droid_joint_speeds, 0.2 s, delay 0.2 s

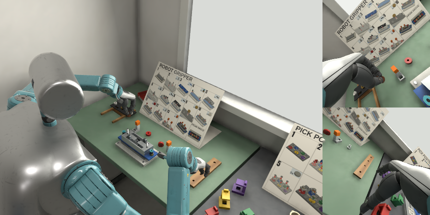R joints 36 35 -14 130 30 -104 33, 488 -255 108, 0 0 -100, 100 0 0, 96, tips 15 -12 123, 21 106 124, 4 106 125. L joints 82 55 -73 109 49 -74 60, 575 264 102, 0 0 -100, -100 -8 0, 2, tips 16 -37 124, 21 -52 125, 4 -56 126. Torso joints 232. Base. Camera -135 -732 970, 56 60 -57, 74 -67 3

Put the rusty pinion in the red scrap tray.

[0.00, 0.00, 0.00, 0.00, 0.00, 0.00, 0.00, 0.00, 0.000, 0.000, 0.000, 0.000, 0.000, 0.000, 0.000, 0.000, 0.000, -0.07, 0.06, 0.07, -0.74, 0.31, 0.47, -0.73, 1.00, 0.000, 0.000, 0.000, 0.000, 0.000, 0.000, 0.000, 0.000, 0.000, 0.000, 0.000, 0.000, 0.00]
